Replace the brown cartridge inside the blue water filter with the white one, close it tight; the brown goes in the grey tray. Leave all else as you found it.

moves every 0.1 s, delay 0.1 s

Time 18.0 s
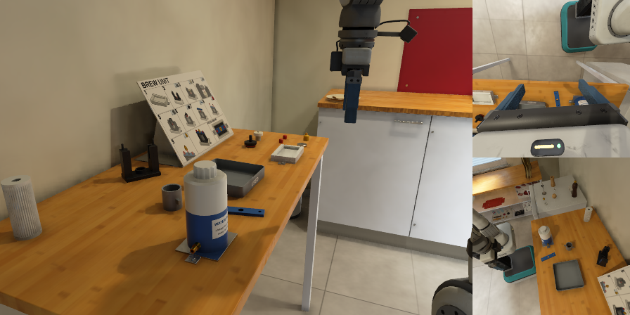C519 R560539421500600497477497403110e573475329

hold
R496501499500501500500
R490502497500503500493
R478504494500507500500
R465506490500512500494
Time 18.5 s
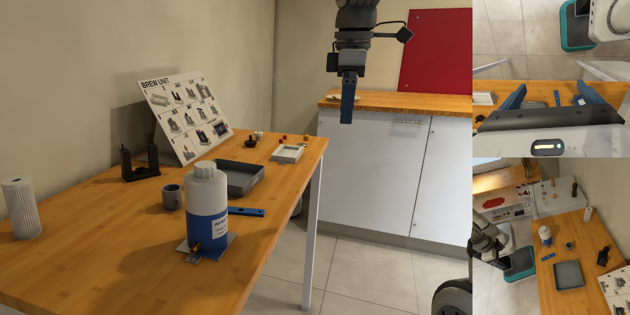C519 R557539420500600497474497404103e573475329

R456507488500515500500
R453507486500516500494
R452508485500516501500
R452508484500516501495
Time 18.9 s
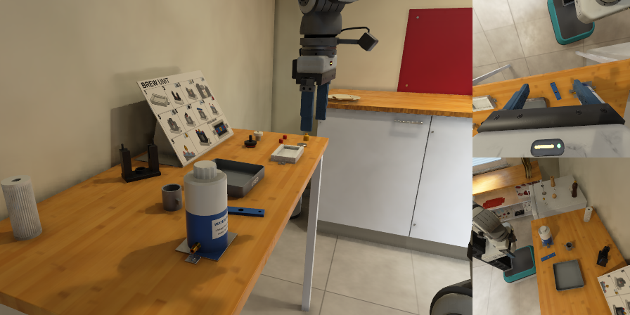C519 R539542415500600497454498411091e571475329

R451507484500516501500
R451507485500516501494
R451507486500516501500
R452508488499516500495
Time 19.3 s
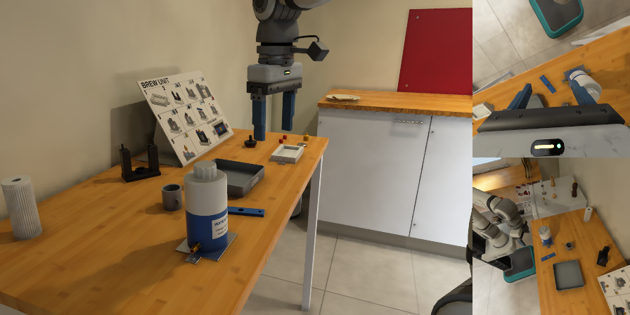C519 R519545408499600498434498425080e568475331

R453509489499516500500
R455508489500516501500
R464506490500513501500
R476503494500508501500
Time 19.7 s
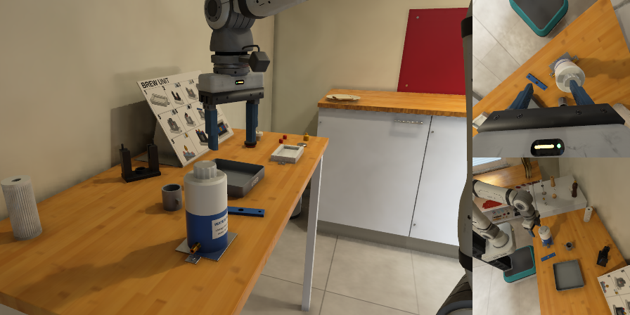C519 R499549402499600498419498442075e561476336

R487502498500504501500
R494501499500502501503
hold
hold
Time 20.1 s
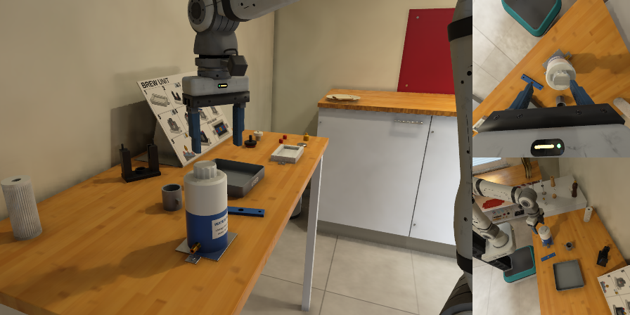C519 R494550401498600498415497447075e558477337

R500500500500500500497
hold
hold
hold
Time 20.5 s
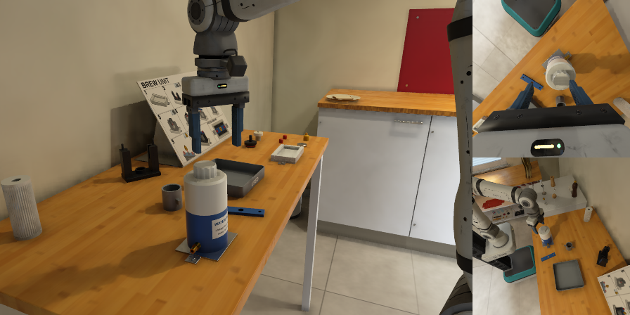C519 R494550401498600498415497447072e558477338

hold
R494504498500502500497
R488510495500506500490
R486522495500511500500
R489529496500514500497
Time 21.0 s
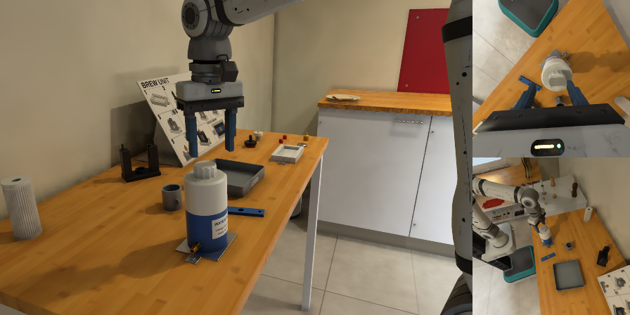C519 R491553400498600498412497452062e557477338

R494524497500512500500
R498512498500509500500
R500504500
hold
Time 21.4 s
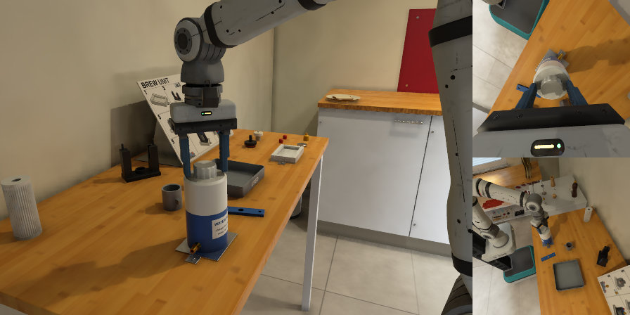C519 R488561399498600499406497466059e554478340

hold
R500499500500500500460
R500499500500500500460
R500500500500500500460
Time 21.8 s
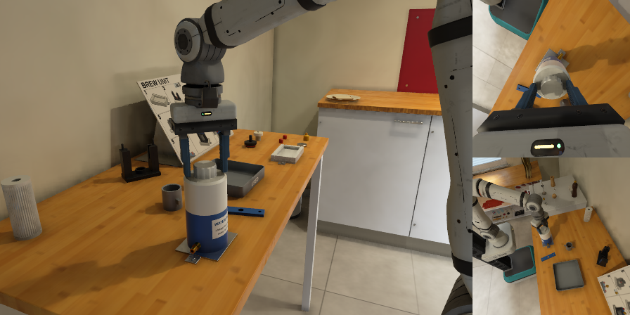C519 R488561399498600499406497467059e554478340

R500500499500500500460
R500500499500500500460
R502500500500500500490
R502500500500500500490
R502500500500500500490
hold
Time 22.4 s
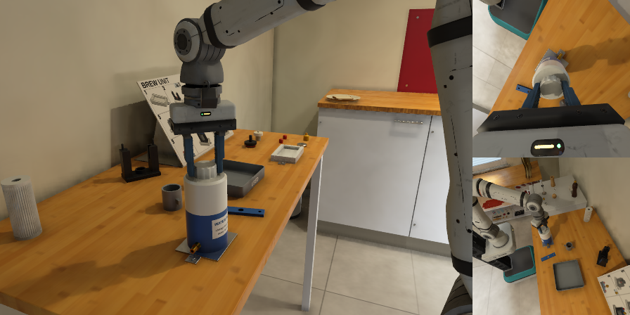C519 R488561399497600499406497467043e554478340

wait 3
R501500500500490500500
R501500500500478500500
R501499500500463500500
R502499500500453500500
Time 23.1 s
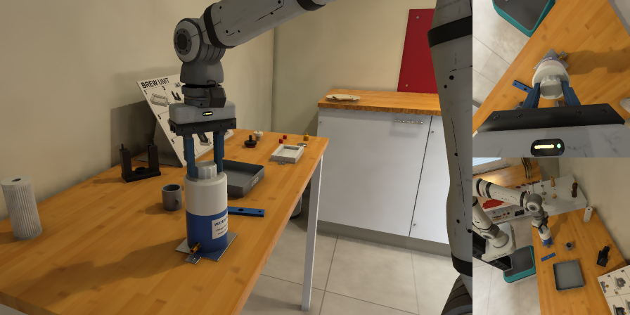C519 R488561399498600498414497449043e554478340

R502499500500448500500
R502499501500447500500
R502499501500448500500
R502499501500448500500
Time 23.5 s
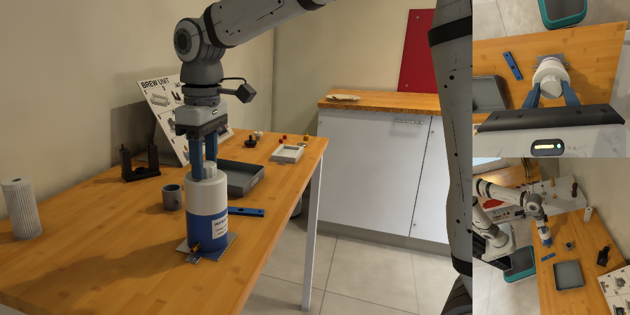C519 R488561400500600497472497404043e554478340

R502499501500448500500
R502499501500448500500
R502499501500448500500
R502499501500448500500
